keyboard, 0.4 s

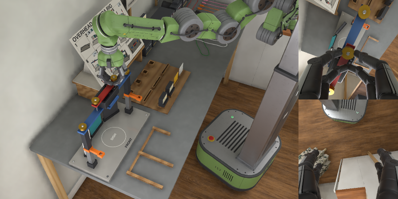R 800 1063 1473, 0 100 0, -84 0 55, 126, tips 18 -74 147, 18 74 147, -18 74 147, -18 -74 147. L -137 810 851, 1 100 0, 100 -1 -4, 22, tips 18 18 146, 18 -20 146, -18 -6 142, -18 6 142. Base. Camera 1133, 0 73 68, 100 0 0

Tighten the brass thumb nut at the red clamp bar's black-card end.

L> a13 w8 e49 x15
